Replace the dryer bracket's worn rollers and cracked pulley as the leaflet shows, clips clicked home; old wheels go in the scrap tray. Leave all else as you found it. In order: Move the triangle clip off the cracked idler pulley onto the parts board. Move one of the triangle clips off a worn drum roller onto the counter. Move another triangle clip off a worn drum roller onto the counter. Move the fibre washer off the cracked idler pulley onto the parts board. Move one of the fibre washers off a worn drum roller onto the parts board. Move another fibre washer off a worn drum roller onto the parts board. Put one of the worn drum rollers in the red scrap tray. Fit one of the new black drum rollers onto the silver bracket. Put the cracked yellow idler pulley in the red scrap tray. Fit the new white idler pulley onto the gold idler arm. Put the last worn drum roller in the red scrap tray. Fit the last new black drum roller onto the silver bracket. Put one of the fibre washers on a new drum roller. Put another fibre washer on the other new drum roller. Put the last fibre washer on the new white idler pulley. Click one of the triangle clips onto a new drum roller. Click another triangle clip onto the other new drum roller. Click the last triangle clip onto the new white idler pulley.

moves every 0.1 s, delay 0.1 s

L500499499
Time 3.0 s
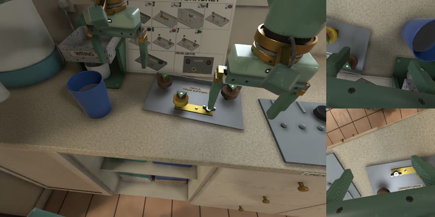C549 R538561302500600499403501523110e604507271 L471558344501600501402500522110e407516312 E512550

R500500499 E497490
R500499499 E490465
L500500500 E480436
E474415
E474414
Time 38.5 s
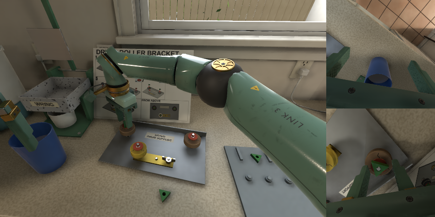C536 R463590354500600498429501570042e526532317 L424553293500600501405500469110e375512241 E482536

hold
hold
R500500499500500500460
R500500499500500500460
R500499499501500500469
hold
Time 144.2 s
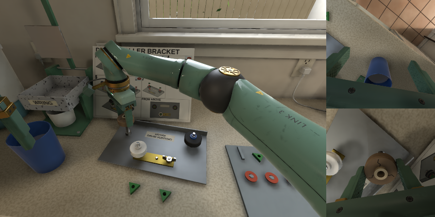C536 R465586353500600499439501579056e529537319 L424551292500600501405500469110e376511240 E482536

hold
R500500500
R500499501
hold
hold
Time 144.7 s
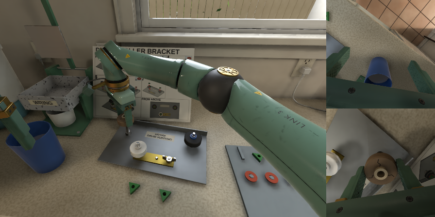C536 R464586353500600498439501579056e528537318 L424551292500600501405500469110e376511240 E482536

hold
R500498501
R500497501
hold
R500497501
hold
R500497500
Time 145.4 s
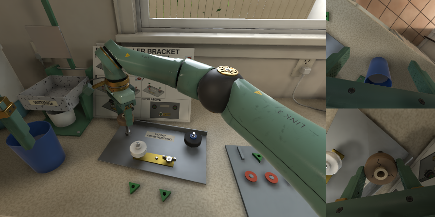C536 R464585353500600498439501579056e528536318 L424551292500600501405500469110e376511240 E482536

R500497500
R500496501
R500497500
hold
hold
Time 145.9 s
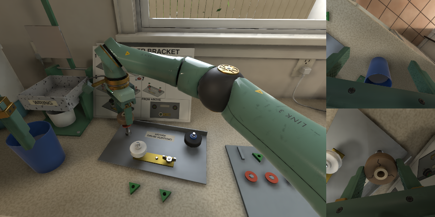C536 R464584354500600499439501579056e528536318 L424551292500600501405500469110e376511240 E482536

hold
R500494499
R502489498
R511487496500502500500
R523487493500505500500
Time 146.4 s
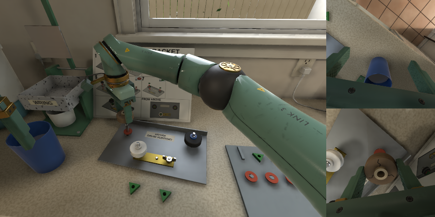C536 R465581353500600499439501579056e528534318 L424551292500600501405500469110e376511240 E482536

R537490488500509500500
R546495483499511500500
R549498482499511500500
R550499483499512500500
R548499483499512499500
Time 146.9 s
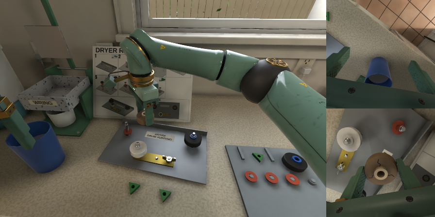C536 R485578346499600500453499588056e552534323 L424551292500600501405501469110e376511240 E482536

R548498482499512499500
R549498482499512499500
R551498483499512500500
R550499483499511500500
R549500482499512499500
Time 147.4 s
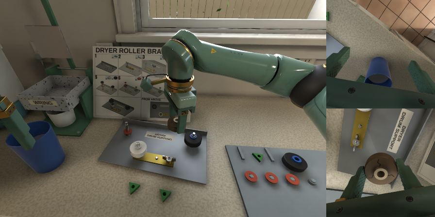C536 R511578338498600500473500596056e578536320 L424551292500600501405501469110e376511240 E482536

R548500483499512499500
R548499484499513499500
R549501485499514500500
R550503486500514500500
R550503486500514499500
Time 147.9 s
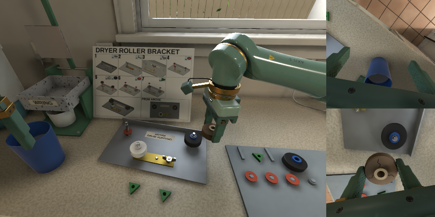C536 R536578329498600500496500600056e602538309 L424551292500600501405501469110e376511240 E482536

R548501486499514499500
R548501487499515499500
R550502487500515500500
R552503486500514500500
R552502485499514499500e527496449
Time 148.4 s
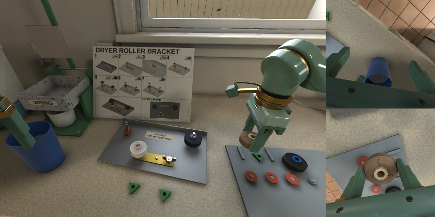C536 R561579322498600500521500598056e621539288 L424551292500600501405501469110e376511240 E482536

R551502485499515499500
R550501486500515499500
R550501487500515499500
R550499488500515500500
R550500488500515500500
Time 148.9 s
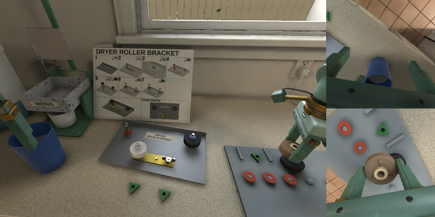C536 R587582316499600500546501589056e632540262 L424553293500600501405500469110e375512241 E482536

R550501487500516499500
R550502488500516499500
R548502488500516499500
R547502487500516499500
R547502486500516499500
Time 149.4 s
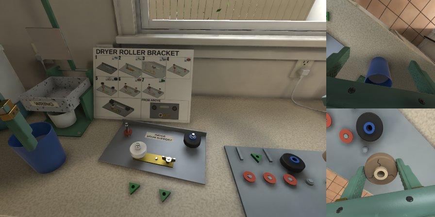C536 R613583310499600500570501572056e634538241 L424553293500600501405500469110e375512241 E482536

R549501486500516500500
R551501487500516500500e497500483
R551501489500516499500
R549500491500516499500
R549500490500516499500
